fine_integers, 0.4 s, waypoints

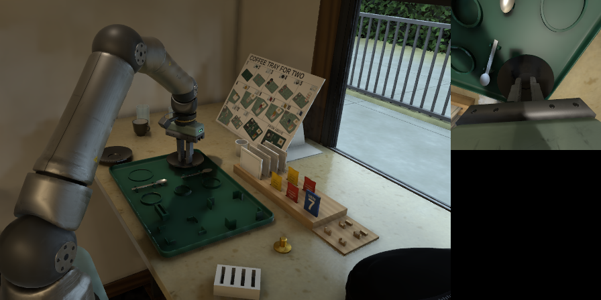R 490 401 30, 0 0 -100, -49 87 0, 18. Base. Camera 36 -559 566, 48 77 -43, 86 -52 3
48981,40081,2978,-7921,30366,37,1808,0,0,0

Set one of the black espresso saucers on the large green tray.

48988,40167,2214,-7770,30400,16,2643,-1,1,0
